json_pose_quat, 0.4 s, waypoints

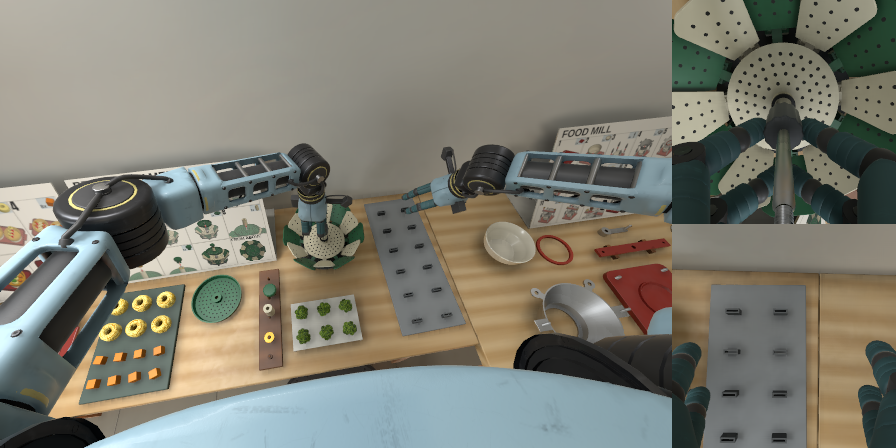R 494 -319 174, 42 2 -91, 4 -100 0, 112, tips 18 -66 131, 19 65 131, -19 65 132, -19 -65 131. L 494 -15 118, -1 -1 -100, -98 21 0, 19, tips 18 17 130, 19 -18 130, -19 -5 126, -19 6 127. Base. Head -9 57. Camera 122 -13 705, 53 -8 -84, -15 -99 0
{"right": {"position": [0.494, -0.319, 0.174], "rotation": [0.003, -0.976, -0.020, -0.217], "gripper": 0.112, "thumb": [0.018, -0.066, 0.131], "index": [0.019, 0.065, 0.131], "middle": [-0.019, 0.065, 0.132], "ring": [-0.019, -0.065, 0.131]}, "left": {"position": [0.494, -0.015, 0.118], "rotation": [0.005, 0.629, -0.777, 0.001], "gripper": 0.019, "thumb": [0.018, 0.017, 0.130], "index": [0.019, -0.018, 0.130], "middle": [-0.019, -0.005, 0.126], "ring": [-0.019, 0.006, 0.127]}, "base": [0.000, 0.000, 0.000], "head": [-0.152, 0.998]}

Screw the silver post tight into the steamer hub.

{"right": {"position": [0.495, -0.320, 0.174], "index": [0.019, 0.066, 0.132], "middle": [-0.019, 0.066, 0.131], "ring": [-0.019, -0.066, 0.132]}, "left": {"position": [0.500, -0.018, 0.115], "rotation": [0.004, 0.477, -0.879, 0.001], "gripper": 0.004, "thumb": [0.018, 0.002, 0.124], "index": [0.019, 0.008, 0.118], "middle": [-0.019, 0.006, 0.121], "ring": [-0.019, -0.005, 0.120]}, "head": [-0.150, 0.998]}
